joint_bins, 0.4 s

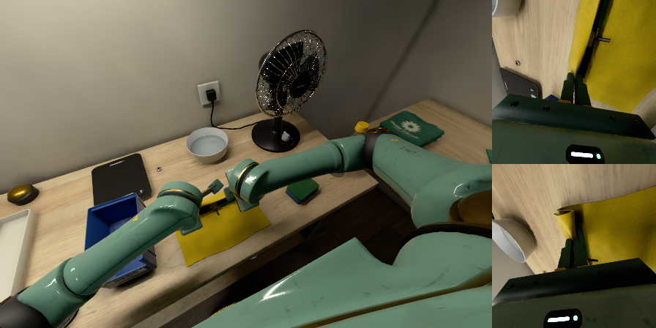R joints 59 40 -86 125 63 -105 28, 407 -136 52, 46 0 -89, -89 -1 -46, 4. L joints 45 13 -71 112 64 -130 32, 406 8 62, 46 -1 -89, -89 0 -46, 4. Torso joints 403. Base. Head -25 50. Camera 115 -33 555, 58 -27 -77, -42 -91 0

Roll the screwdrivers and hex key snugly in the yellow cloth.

112 131 116 144 83 120 147 0 119 130 108 141 92 127 141 0 128 128 128 128 128 128
